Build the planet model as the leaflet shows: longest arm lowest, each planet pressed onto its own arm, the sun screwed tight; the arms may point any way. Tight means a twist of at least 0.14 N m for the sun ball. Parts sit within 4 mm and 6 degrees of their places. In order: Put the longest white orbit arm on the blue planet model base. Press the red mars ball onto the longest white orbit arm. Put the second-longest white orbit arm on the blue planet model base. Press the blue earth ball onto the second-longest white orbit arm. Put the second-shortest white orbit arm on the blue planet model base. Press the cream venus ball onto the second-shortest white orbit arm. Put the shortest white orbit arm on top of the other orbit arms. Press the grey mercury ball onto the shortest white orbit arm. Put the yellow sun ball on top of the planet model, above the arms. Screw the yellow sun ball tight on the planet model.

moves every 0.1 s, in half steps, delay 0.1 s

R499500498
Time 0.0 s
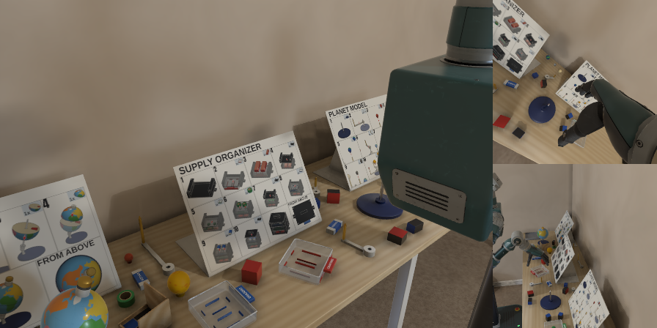C527 R622593512500600500434500575096t515488623i521606624m504606625r487607622l472604602e671596441

R499494498
R497484499e500486500
R497470499e499470498
R497456497e499458498
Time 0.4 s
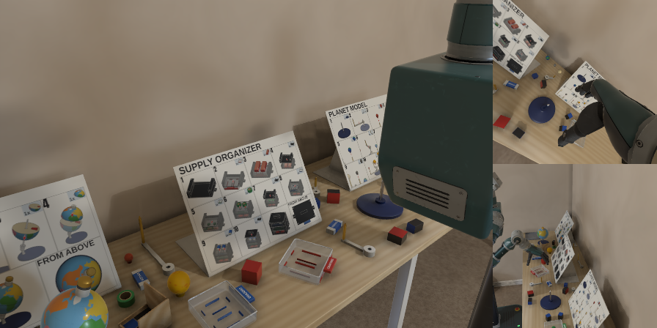C527 R622591513500600500434500575096t515488623i521606624m504606625r487607622l472604602e672595442

R499446496e501452502
R499444498e501452504
R499450498e501454504
R497460499e500460500
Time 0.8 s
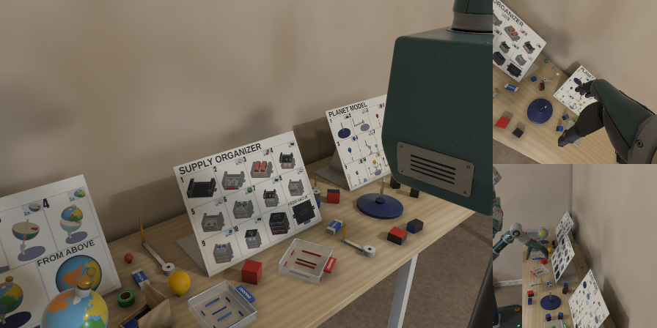C527 R622580512500600500434500575096t515488623i521606624m504606625r487607622l472604602e672585442

R497460499e500460500
R497458499e499460498
R499456498e499458498
R499458498e499458498
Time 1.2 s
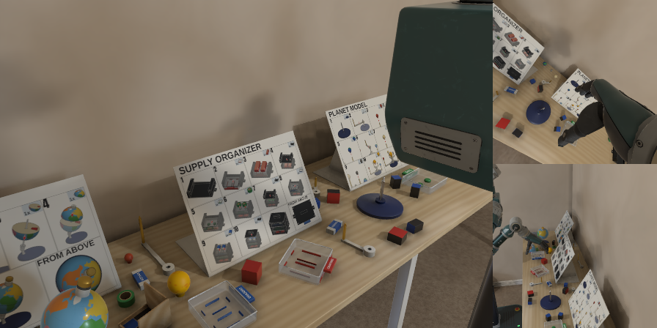C527 R622571512500600500434500575096t515488623i521606624m504606625r487607622l472604602e672576443

R499458496e499460498
R497466497e498462494
R497478499e500472492
hold
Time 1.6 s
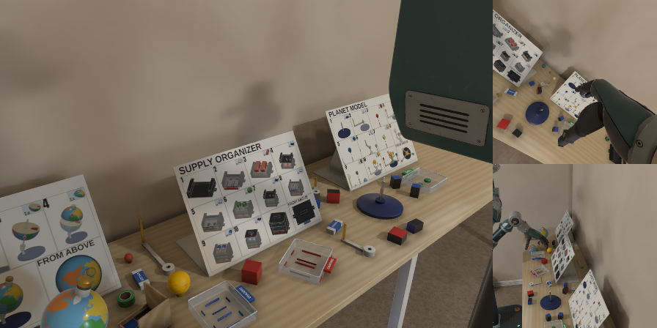C527 R622563512500600500434500576096t515488623i521606624m504606625r487607622l472604602e671567442

hold
hold
hold
hold
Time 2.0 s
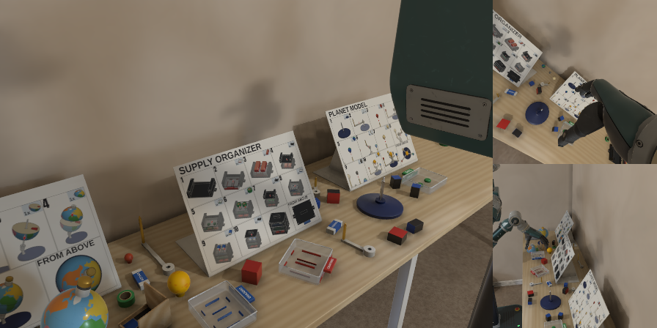C527 R622563513500600500434500576096t515488623i521606624m504606625r487607622l472604602e671565441

B501501501
B503506505
B506515511
B509525519
B512533526
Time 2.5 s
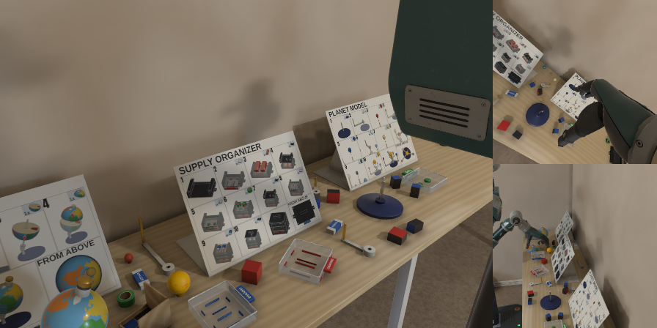C527 R618563512499600500433500575096t515488623i521606624m504606625r487607622l472604602e668565442

B515541532
B518548536
B520554541
B521558545
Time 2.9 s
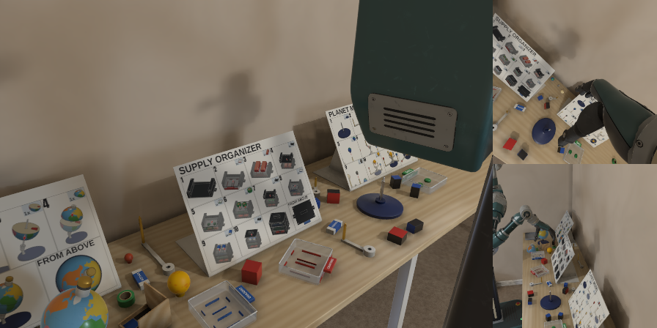C527 R588563508500600500427500568096t515488623i521606624m504606625r487607622l472604602e645565443

B522562548
B523565549
B523566550
B523565551
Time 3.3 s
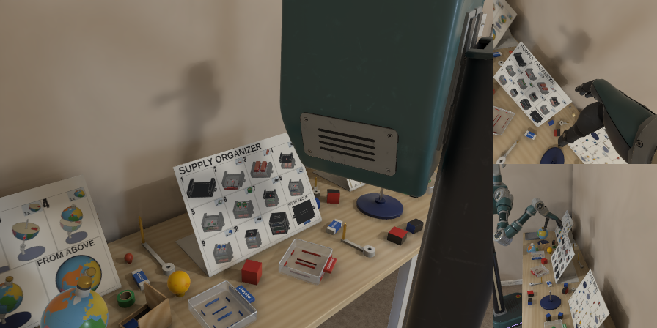C527 R544563497500600500418500557096t515488623i521606624m504606625r487607622l472604602e610565440

B523564550
B522562547
B521558544
B519552541
